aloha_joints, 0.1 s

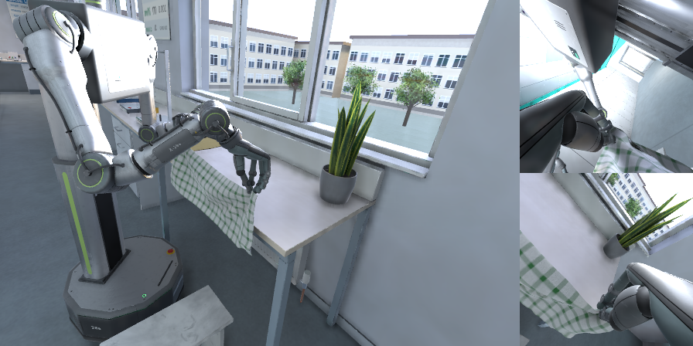R joints 27 26 101 39 -87 -32, 686 -325 1026, 17 -17 -97, 71 71 0, 0, tips 15 47 148, 26 58 149, 3 58 149, -14 57 144, -33 60 130. L joints -6 4 127 91 -105 -83, 305 69 1025, 8 -71 -70, 45 65 -61, 0, tips 21 -49 149, 28 -65 151, 4 -56 149, -15 -57 145, -33 -60 130. Torso joints 881. Camera 738 -1000 1380, -4 91 -41, 99 8 9
[-0.106, 0.068, 2.222, 1.584, -1.836, -1.443, 0.00, 0.021, -0.049, 0.149, 0.028, -0.065, 0.151, 0.004, -0.056, 0.149, -0.015, -0.057, 0.145, -0.033, -0.060, 0.130, 0.475, 0.455, 1.762, 0.682, -1.518, -0.567, 0.00, 0.015, 0.047, 0.148, 0.026, 0.058, 0.149, 0.003, 0.058, 0.149, -0.014, 0.057, 0.144, -0.033, 0.060, 0.130, 0.881]

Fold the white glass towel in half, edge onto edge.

[-0.103, 0.088, 2.196, 1.541, -1.839, -1.513, 0.00, 0.020, -0.072, 0.140, 0.024, -0.047, 0.145, 0.005, -0.052, 0.147, -0.015, -0.058, 0.145, -0.033, -0.060, 0.130, 0.472, 0.415, 1.718, 0.643, -1.475, -0.603, 0.00, 0.024, 0.088, 0.126, 0.022, 0.035, 0.137, 0.005, 0.046, 0.142, -0.014, 0.057, 0.144, -0.033, 0.060, 0.130, 0.881]
